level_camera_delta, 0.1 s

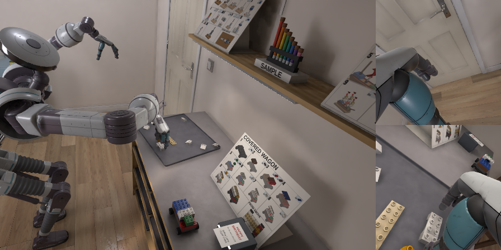R -66 815 1080, 0 100 0, 59 0 -81, 48, tips 21 11 153, 21 105 155, 9 54 93. L -548 537 1705, 0 100 0, -78 0 -62, 119, tips 21 14 152, 30 -130 154, 6 -130 154. Camera 866, 6 53 84, 99 -11 0

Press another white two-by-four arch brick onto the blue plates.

R500506499500500500501t500500500i500500500m500500500 L500500500
